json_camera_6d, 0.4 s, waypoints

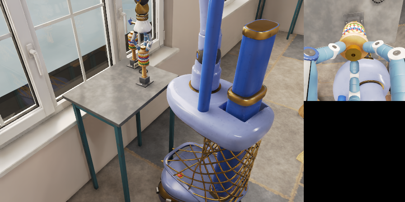R -44 -285 1357, 2 80 60, 96 -19 22, 35, tips 0 -25 146, 22 13 146, -22 13 146. Base. Camera 1609, -2 -80 -60
{"arm": {"position": [-0.044, -0.285, 1.357], "rotation": [-0.290, -0.565, 0.772, 0.957, -0.189, 0.222], "gripper": 0.035, "thumb": [0.000, -0.025, 0.146], "index": [0.022, 0.013, 0.146], "middle": [-0.022, 0.013, 0.146]}, "base": [0.000, 0.000, 0.000]}

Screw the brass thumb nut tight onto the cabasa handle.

{"arm": {"position": [-0.044, -0.286, 1.358], "rotation": [-0.787, -0.360, 0.501, 0.616, -0.481, 0.624], "gripper": 0.036, "thumb": [0.000, -0.027, 0.147], "index": [0.023, 0.013, 0.147], "middle": [-0.022, 0.013, 0.146]}, "base": [0.000, 0.000, 0.000]}
